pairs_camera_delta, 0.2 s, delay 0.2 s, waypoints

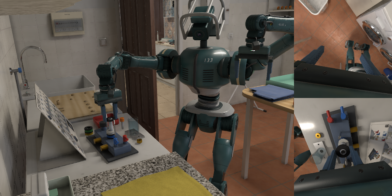R -163 86 1136, 5 95 30, -85 20 -48, 40. L 428 -89 1046, 5 95 30, -85 -12 51, 110. Base. Camera 1411, -5 -95 -30

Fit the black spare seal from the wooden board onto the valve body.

R: position x=+1 y=+14 z=+4 rotation rx=+0.1 ry=+0.1 rz=-0.1 grip=-11 | L: position x=+0 y=+0 z=+0 | base forward=+0 left=+0 turn_left=+0.0
